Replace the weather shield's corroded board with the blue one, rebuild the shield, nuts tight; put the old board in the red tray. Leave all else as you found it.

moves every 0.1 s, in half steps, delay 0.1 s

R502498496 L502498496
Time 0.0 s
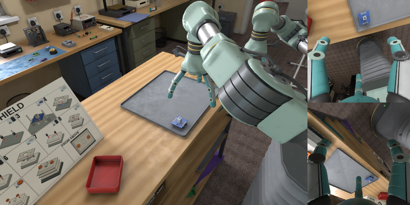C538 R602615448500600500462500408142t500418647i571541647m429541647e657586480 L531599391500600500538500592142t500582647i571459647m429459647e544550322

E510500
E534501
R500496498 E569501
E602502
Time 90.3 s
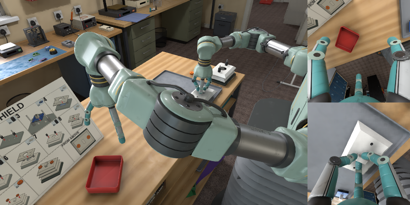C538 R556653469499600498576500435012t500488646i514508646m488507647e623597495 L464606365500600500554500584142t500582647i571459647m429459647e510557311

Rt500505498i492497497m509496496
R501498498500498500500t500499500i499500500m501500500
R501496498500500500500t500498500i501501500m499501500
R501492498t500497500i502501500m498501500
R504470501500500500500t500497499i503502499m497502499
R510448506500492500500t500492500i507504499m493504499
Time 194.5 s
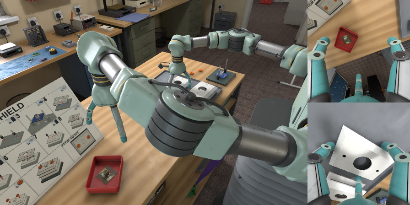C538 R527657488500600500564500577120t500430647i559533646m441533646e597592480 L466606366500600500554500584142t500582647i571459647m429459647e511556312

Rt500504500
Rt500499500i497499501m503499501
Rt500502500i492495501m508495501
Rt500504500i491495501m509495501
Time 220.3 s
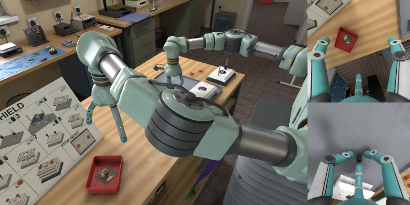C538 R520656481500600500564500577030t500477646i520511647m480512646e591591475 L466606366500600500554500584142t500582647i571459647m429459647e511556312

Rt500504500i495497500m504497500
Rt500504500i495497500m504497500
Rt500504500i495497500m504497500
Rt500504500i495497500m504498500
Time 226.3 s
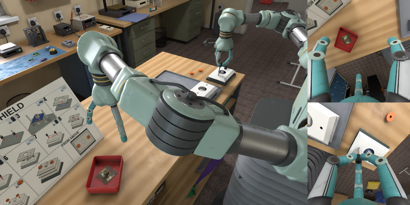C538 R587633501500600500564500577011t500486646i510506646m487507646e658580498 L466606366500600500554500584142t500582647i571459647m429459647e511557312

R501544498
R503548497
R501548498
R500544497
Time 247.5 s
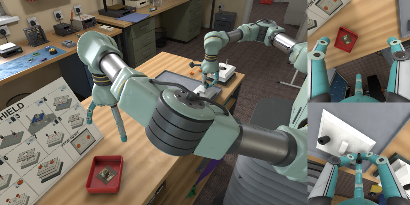C538 R566648476500600500564500577011t500487646i512507646m488507646e634586497 L466606366500600500554500584142t500582647i571459647m429459647e511556312

R551420557
R562424569
R570434576
R574444579
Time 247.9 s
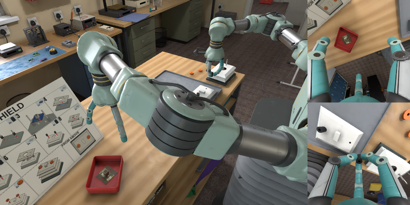C538 R573636485500600500564500577011t500487646i512507646m488507646e643581498 L466606366500600500554500584142t500582647i571459647m429459647e511556312

R577460582
R579472586
R580486587501498498500
R579496586
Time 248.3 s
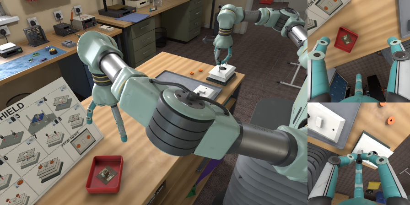C538 R586628500500600499564501577011t500487646i512507646m488507646e656578498 L466606366500600500554500584142t500582647i571459647m429459647e511556312

R573500578
R562500566
R545500546
R528502529
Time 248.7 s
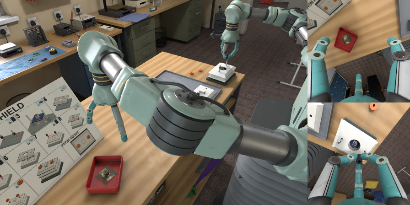C538 R600628516500600499564500577011t500487646i512507646m488507646e668579497 L466606366500600500554500584142t500582647i571459647m429459647e511557312

R514502512
hold
hold
hold
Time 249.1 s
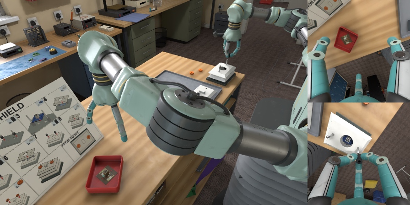C538 R602629518500600500564500577011t500487646i512507646m488507646e669580497 L466606366500600500554500584142t500582647i571459647m429459647e511557312

hold
hold
R500494494
hold
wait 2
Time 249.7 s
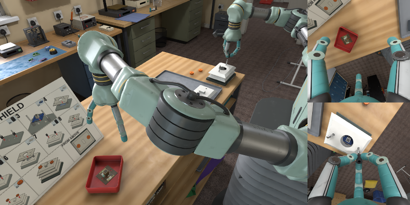C538 R602628518500600500564500577011t500487646i512507646m488507646e669579497 L466606366500600500554500584142t500582647i571459647m429459647e511557312

R500504497
R500512497
R500514497
R498510496
R498506496
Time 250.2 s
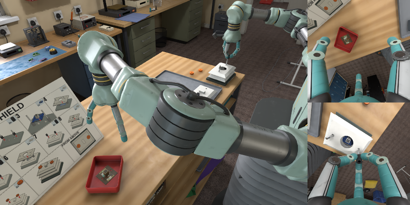C538 R602630518500600500564500577011t500487646i512507646m488507646e669580497 L466606366500600500554500584142t500582647i571459647m429459647e511557312

R498504496
R498502496
hold
R502498494
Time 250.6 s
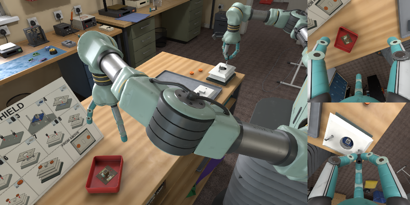C538 R602632518500600500564500577011t500487646i512507646m488507646e669581497 L466606366500600500554500584142t500582647i571459647m429459647e511557312

R504498495
R505498497
hold
R504498498
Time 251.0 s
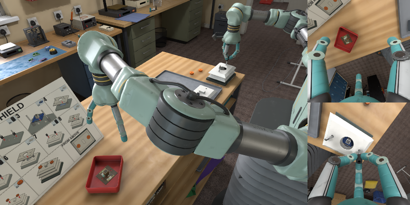C538 R602632518500600500564500577011t500487646i512507646m488507646e669581497 L466606366500600500554500584142t500582647i571459647m429459647e511557312

R503498500
R500498500
hold
hold
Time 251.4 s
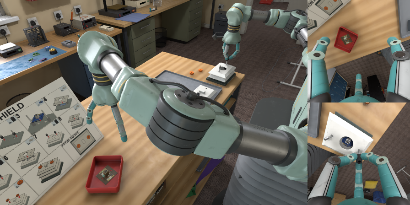C538 R602632518500600500564500577011t500487646i512507646m488507646e669581497 L466606366500600500554500584142t500582647i571459647m429459647e511556312

R500498497t500505498i492495495m508497496
R501500496
R501504496
hold
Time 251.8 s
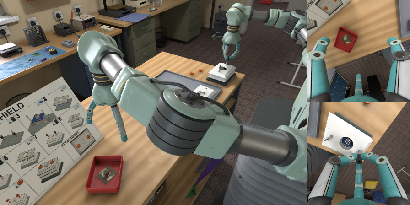C538 R602632518500600500564500577011t500487646i512506646m488507646e669581497 L466606366500600500554500584142t500582647i571459647m429459647e511556312

hold
hold
R503510497
R503522497
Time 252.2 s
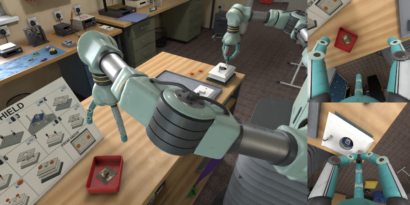C538 R602633518500600500564500577011t500487646i512506646m488507646e669582497 L466606366500600500554500584142t500582647i571459647m429459647e511557312

R501534498
R501534498t500504498i493498497m506497497
R501528498t500503499i494498498m504497498
R500518497
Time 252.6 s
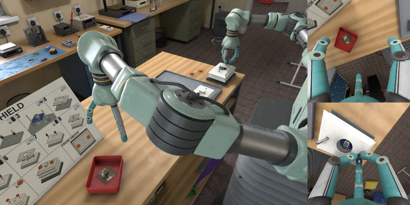C538 R602640518500600500564500577011t500487646i512507646m488507646e669584497 L466606366500600500554500584142t500582647i571459647m429459647e511557312

R500510497i494498497
Rt500504498
hold
Rt500505498i494496497m506496497
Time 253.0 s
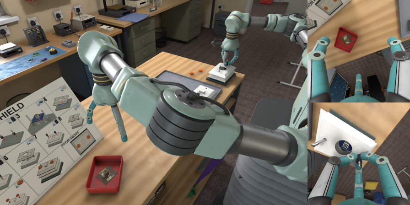C538 R602641518500600500564500577009t500488646i511507645m489506646e669585497 L466606366500600500554500584142t500582647i571459647m429459647e511557312

Rm506497497
Rt500503499i495497498m505498498
R501496498t500501499i498499499m502499499
R501496498500498500500t500500499i500501500m500501500
R501496498t500498500i501501500m499501500
R501492498500500500500t500497500i502502500m498502500
